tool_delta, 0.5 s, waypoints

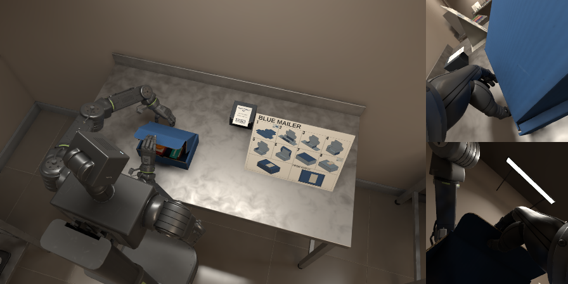R -276 1231 731, 18 0 98, 0 -100 0, 9, tips 13 24 105, 18 47 106, 3 44 106, -11 48 102, -24 88 86. L -244 1385 899, -5 99 -16, -96 0 27, 60, tips 13 -3 104, 18 -76 105, 4 -75 106, -10 -76 102, -23 -78 91. Base. Camera 1444, 0 87 50, 100 0 0

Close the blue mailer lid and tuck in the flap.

R501499500500500500491t500509498i500493498m500498499r500490500l500500500 L500500500500500500501t500499500i501500500m500500500r500500500l500500500 B500500500
